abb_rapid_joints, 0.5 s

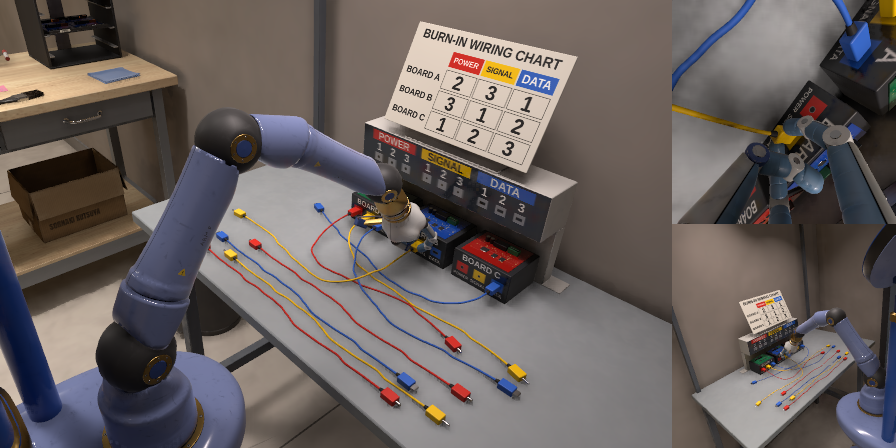R joints -7 29 -14 95 29 24 -31, 684 -19 899, 57 5 -82, 82 7 57, 22, tips 0 29 102, 15 -1 143, -13 -2 141. Torso joints 414. Base. Camera -133 -618 1569, 59 61 -53, 73 -68 3
MoveAbsJ [-6.9,29.2,-14.1,94.8,28.6,24.4,-31.0], vmax, fine, tool0;
g_MoveTo 22.1;
Set_thumb [0.0,28.7,101.7];
Set_index [15.2,-1.1,143.1];
Set_middle [-13.1,-1.9,141.1];
Set_torso [414.5];
Set_base [0.0,0.0,0.0];

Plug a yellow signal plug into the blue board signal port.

MoveAbsJ [-6.7,29.4,-13.8,94.8,28.7,23.9,-31.2], vmax, fine, tool0;
g_MoveTo 7.6;
Set_thumb [0.0,28.6,101.8];
Set_index [-1.5,1.6,137.1];
Set_middle [1.8,2.6,136.2];
Set_base [0.2,0.0,0.0];
